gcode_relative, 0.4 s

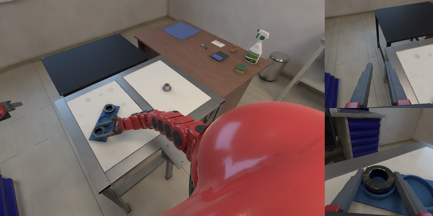R 722 -59 36, 54 76 -35, 81 -58 0, 66. L 888 177 273, 76 -16 -62, -18 -98 3, 27. Camera 146 -48 796, 50 -40 -77, -62 -78 0

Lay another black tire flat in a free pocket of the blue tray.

T1 G91 G1 X-0.2 Y0.0 Z-0.8 A0.0 B0.2 C0.0 S80.0
T2 G91 G1 X0.0 Y0.2 Z0.0
